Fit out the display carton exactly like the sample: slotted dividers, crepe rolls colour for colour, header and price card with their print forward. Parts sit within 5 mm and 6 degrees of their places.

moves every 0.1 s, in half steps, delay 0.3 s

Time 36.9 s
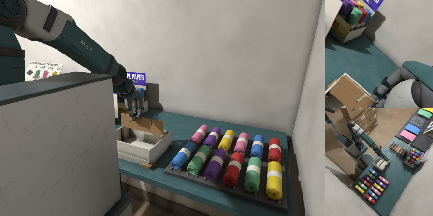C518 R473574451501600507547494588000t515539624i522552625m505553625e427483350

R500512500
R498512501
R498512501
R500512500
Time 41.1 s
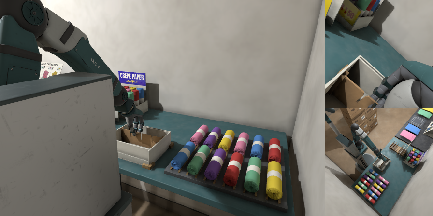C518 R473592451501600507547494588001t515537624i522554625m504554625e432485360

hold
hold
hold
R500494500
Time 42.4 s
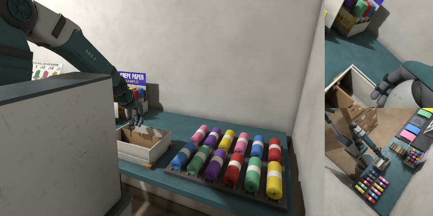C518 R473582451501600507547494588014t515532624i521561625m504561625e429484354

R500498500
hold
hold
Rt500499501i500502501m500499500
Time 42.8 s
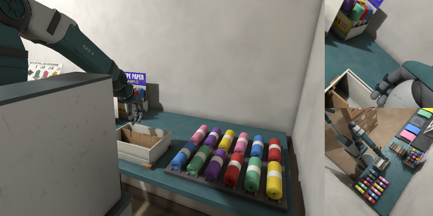C518 R473578451501600507547494588014t515532624i521561625m504561625e428483352

Rt500490503i499513503m500494496
Rt500474503i497529502m501482476
Rt500464500i496535499m501482460
Rt500465497i495531496m502489460
Rm501500473
Rm500501487
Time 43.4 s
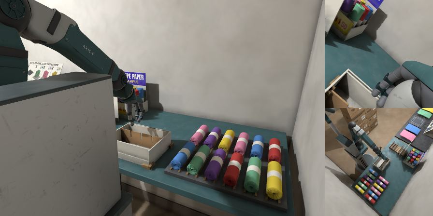C518 R473578451501600507547494588026t515523627i521574628m504553618e428483352

Rm500501495
Rm500500498
hold
hold
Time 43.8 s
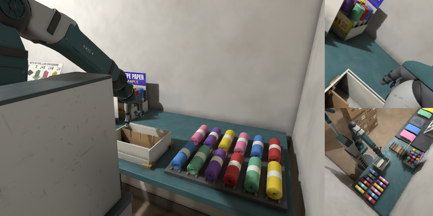C518 R473578451501600507547494588070t515489623i516605624m506544576e428483352

B504500500
B513500500
B524500500
B535500500
B545500501
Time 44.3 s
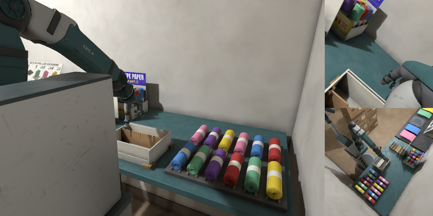C518 R473578451501600507547494588071t515488623i516605624m506544574e428483352

B554500501
B560500501
B565500500
B568500501
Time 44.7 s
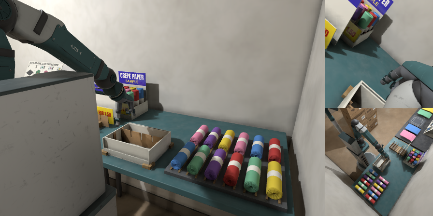C518 R461578457501600507547494588071t515488623i516605624m506544574e416483359

B569500501
B569500501
B566500500
B562500500
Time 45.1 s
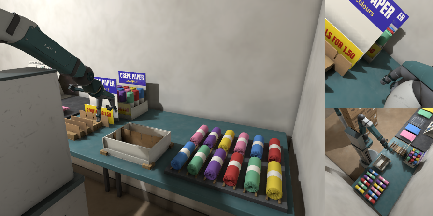C518 R436578470501600507547494588071t515488623i516605624m506544574e392483371

B555500501
B548500501
B538500500
B528500500
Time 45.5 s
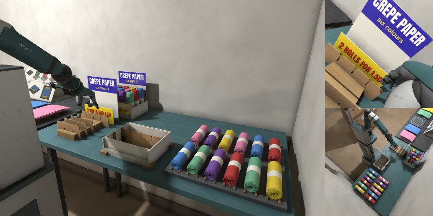C518 R411578482501600507547494588071t515488623i516605624m506544574e367483383

B517500500
hold
hold
hold
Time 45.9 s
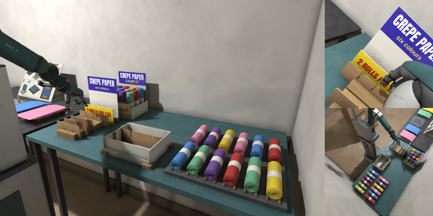C518 R396578490501600507547494588071t515488623i516605624m506544574e352483391

hold
R498500501500500500500
hold
hold
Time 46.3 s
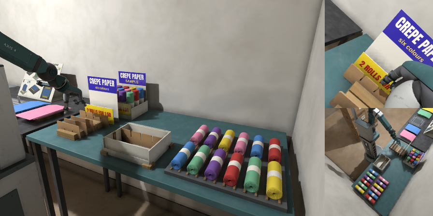C518 R395578490501600507547494588071t515488623i516605624m506544574e350483391

R504500505t500506501i499495501
R508500510t500509502i499492502
R512500514t500508501i500492501
R514500518499500498500t500513500i500487500
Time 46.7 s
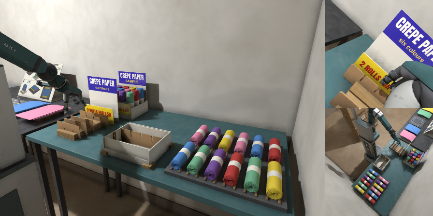C518 R395578491501600507547494588071t515488623i516605624m506544574e350483391

R516498519t500511500i500489500
R517498521t500511500i500489500
R515500522497500499500t500512500i500488500
R515500522t500512500i500489500
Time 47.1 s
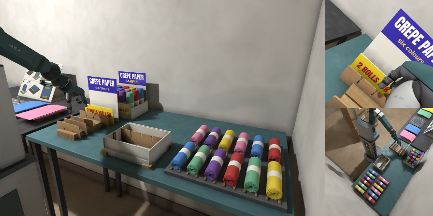C518 R397578494502600506547494588051t515501625i515591625m506544574e352484394

R513502523t500511500i500488500
R513502523t500509500i500488500
R513502523t500509500i500487500
R513502523t500509500i500488500
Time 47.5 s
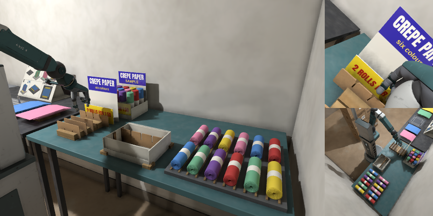C518 R401578498502600505546495588031t515515625i515578626m506544574e354485399

R512504523t500510500i500494500
R512504523t500503499i500497499
R509504518t500506499i501491498m500500499
R507500512t500504500i500498500m500500501
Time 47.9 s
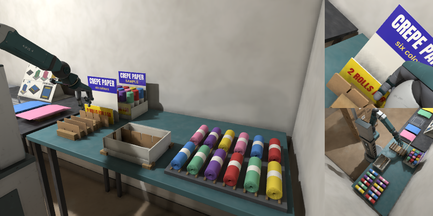C518 R404579503502600505546495588013t515525625i515563626m506543574e357487403

R502500506t500503500m500500501
Rt500499500i500502500
Rt500506498i501494498m500500498
Rt500502500i500501500m500500499
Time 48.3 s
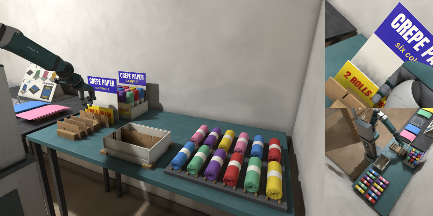C518 R405579506502600505546495588004t515531624i516558625m506543574e358488406

R500500500
R501504502m500500501
R501508502502500499500
R501510504
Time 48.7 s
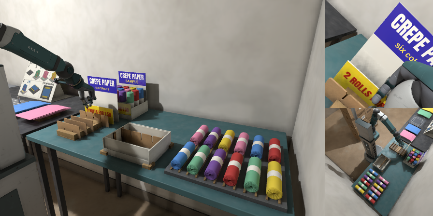C518 R405579507502600505546495588001t515534623i516557624m506543574e358488407

R501510504502500499500
R501510504
R501512504501498497500
R501512504
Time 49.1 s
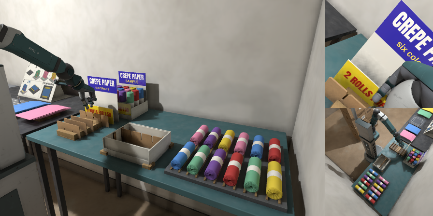C518 R406581507502600506546494588003t515533624i516560625m506544574e359489407

R501512504502500499500
R501510502
R501510502502500499500
R503512501
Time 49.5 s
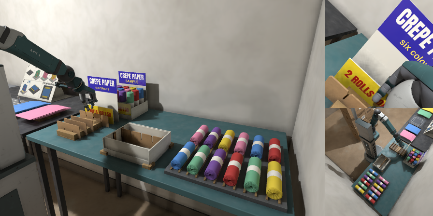C518 R406583508503600507546492589003t515533624i516560625m506544575e359489409

R503512501502500499500
R500512500
R500512500
R501512502
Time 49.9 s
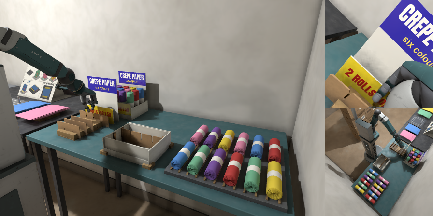C518 R406586508504600508546491588003t515533624i516560625m506544575e360490410

R503512501
R500510500
R500510500
R500510500
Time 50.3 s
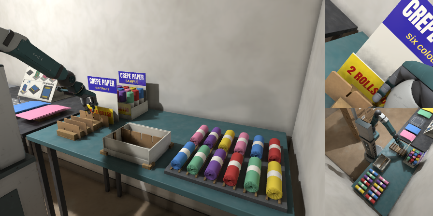C518 R406588509504600508546491588003t515533624i516560625m506544575e361490411

R500508500
hold
hold
Rt500503500i500498500
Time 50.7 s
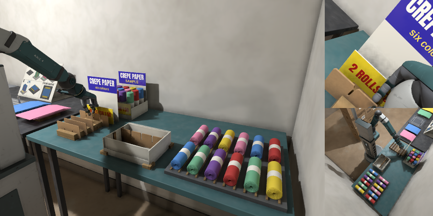C518 R407590509504600508546491588003t515533624i516560625m506544575e361491412

Rt500505500i500496500
hold
Rt500504500i501496500
Rt500504500i501496500
Rt500504500i501496500
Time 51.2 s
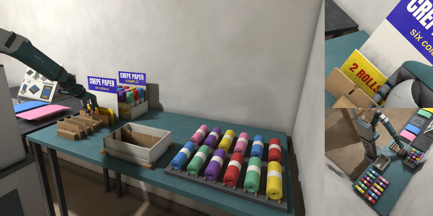C518 R407591509504600508546491588000t515537624i516558625m506544574e361491412

Rt500501500i500498500
Rt501507497i501492497m500500498
Rt501513495i502486494m500500497
Rt502517493i503483492m500500497
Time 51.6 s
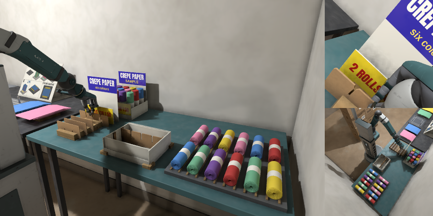C518 R407590509504600508546491588000t515540625i517555626m506544574e361491412

Rm500500497
Rt502518493m500500497
R500496500m500500497
R500490500m500500497
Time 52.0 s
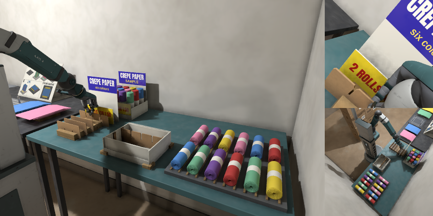C518 R407591509504600508546491588000t516540624i517553625m506544571e361491412

R500486500
R500484500m500500497
R500488500
Rm500500497
hold
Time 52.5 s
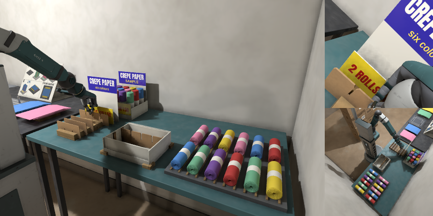C518 R407589509504600508546491588000t516541624i517553625m506544568e361491412

hold
R500492500m500501498
R500482500
R500470500
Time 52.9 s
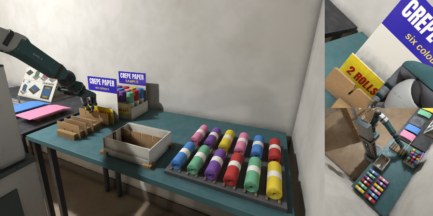C518 R407588509504600508546491588000t516541624i517553625m506544564e361490411

R497462499
R496460495
R495460493
R494460491
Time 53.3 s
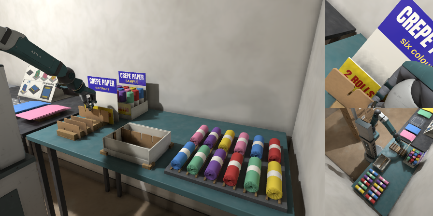C518 R407583509504600508546491588000t515541624i517553625m506545563e360490409

R494458490
R492460486
R490466480
R486478471
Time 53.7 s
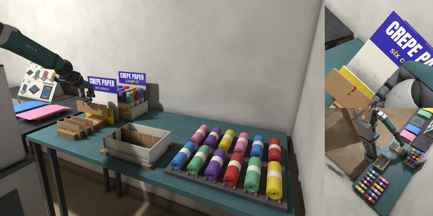C518 R405575507504600509546491588000t515541624i517553625m506545563e358488405

R485490463
R484496459
R484496461
R484498461
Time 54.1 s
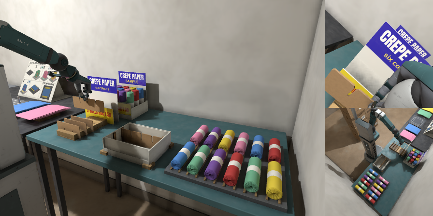C518 R403569502504600509546490588000t515541624i517553625m506545563e354485399

R485498463
R483500464
R482500462
R482498462500500500500
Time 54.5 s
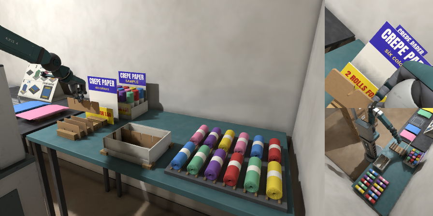C518 R400568494504600509546490588000t515541624i517553625m506545563e351483391

R483496464
R483496464
R484498466
R488500470
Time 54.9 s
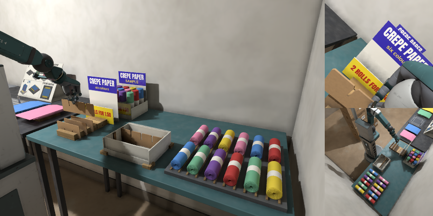C518 R396568486505599509546490588000t515541624i517553625m506545563e347482384

R492500480
R496500491
hold
hold
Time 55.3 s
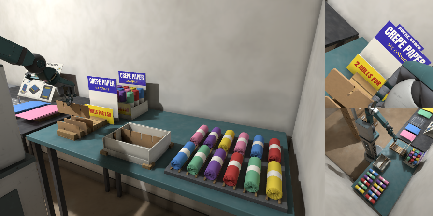C518 R393568479505599509546490588000t515541624i517553625m506545563e343482377

hold
hold
B494500500
B484500500
B472500500
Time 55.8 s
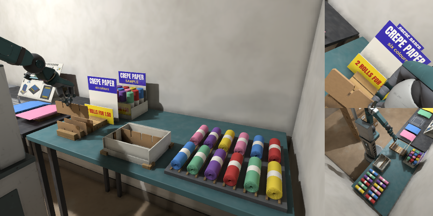C518 R393568479505600508546490588000t515541624i517553625m506545563e343482376

B461500500
B452500500
B444500500
B438500500
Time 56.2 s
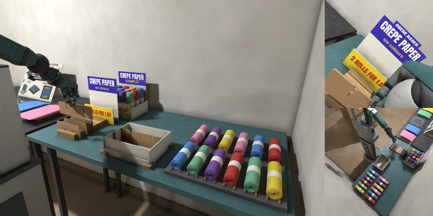C518 R400568475505600508546490588000t515541624i517553625m506545563e348482373

B433500500
B431500500
B431500500
B434500500
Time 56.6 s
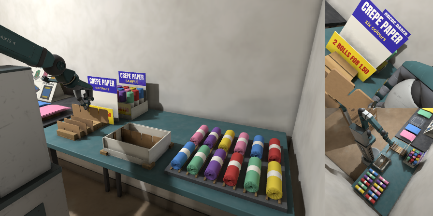C518 R421568464505600508546490588000t515541624i517553625m506545563e368482363

B438500500
B445500501
B453500501
B463500500
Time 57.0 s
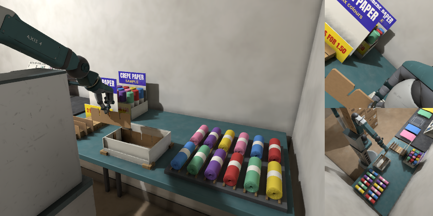C518 R447568452505600508546490588000t515541624i517553625m506545563e394482350

R498500501500502500500 B474500500
B486500500
hold
hold
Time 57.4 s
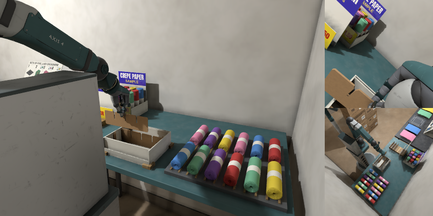C518 R463568443504600509546490588000t515541624i517553625m506545563e412482341

hold
hold
R505504496
R508508493
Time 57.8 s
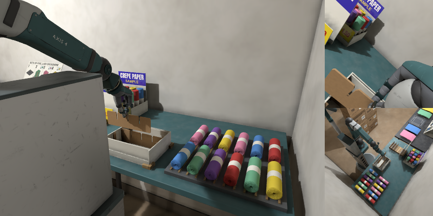C518 R465568443504600509547490588000t515541624i517553625m506545563e415482339

R514512488499502498500
R519514484499502496500
R520516481497502497500
R520518481497504497500
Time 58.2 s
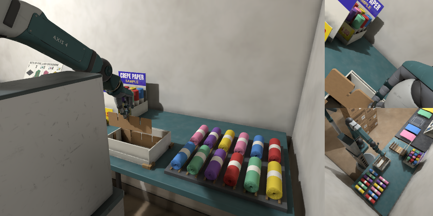C518 R466569442505600508547490588000t515541624i517553625m506545563e415482340

R518514486
R513508490499502498500
hold
hold
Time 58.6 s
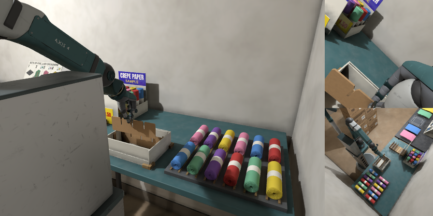C518 R470572438507600507549491587000t515541624i517553625m506545563e415482340

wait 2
R502502499
R502506499
R502510499
R501512497
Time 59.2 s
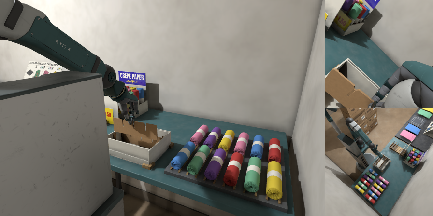C518 R471573437507600506549491587000t515541624i517553625m506545563e415482340

R499512498
R499510498
R500510500
R500512500
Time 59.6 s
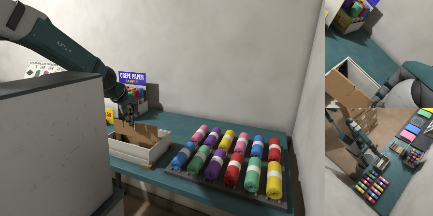C518 R472575437508600506549491587000t515541624i517553625m506545563e416482341

R500512500
R500512500
R500512500
R500512500
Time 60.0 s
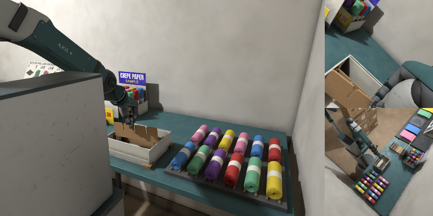C518 R471577437508600506549491587000t515541624i517553625m506545563e416482342

R500512500
R500512500
R501512502
R499512503
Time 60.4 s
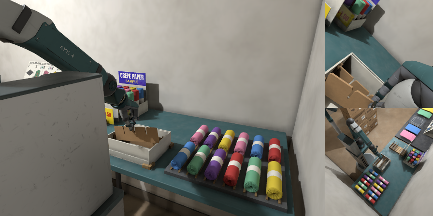C518 R472579437508600506549491587000t515541624i517553625m506545563e417482343

R498512501
R498512501
R500510500
R500512500
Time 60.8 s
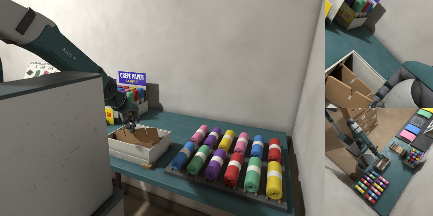C518 R472582437508600506549491587000t515541624i517553625m506545563e418482345

R497512499
R498512501
R500500500
hold
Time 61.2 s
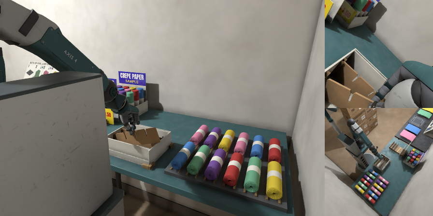C518 R472584437508599506549491587000t515541624i517553625m506545563e419482346

hold
hold
Rt504516493
hold
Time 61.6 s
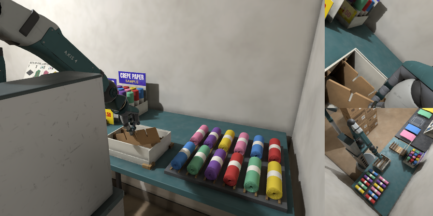C518 R472584437508599506549491587000t515541624i517553625m506545563e419482346

R498498501
R498490501
R498480501
R498470501
R498462501
R501458502
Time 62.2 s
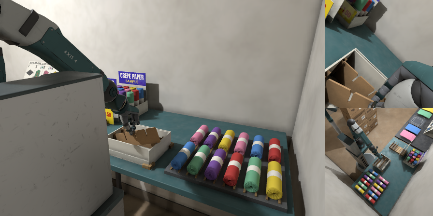C518 R472584437508600506549491587000t516541624i517553625m506545563e419482346

R501458502
R501460502
R498462501
R494462502
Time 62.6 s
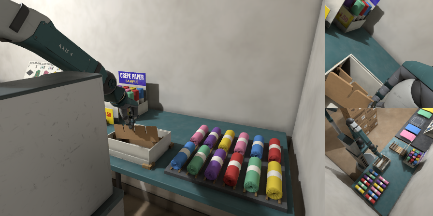C518 R471576437508599506549491587000t516541624i517553625m506545563e416482342

R489466504501498502500
R478480509501496502500
R469492515501494502500
R464498519501494502500
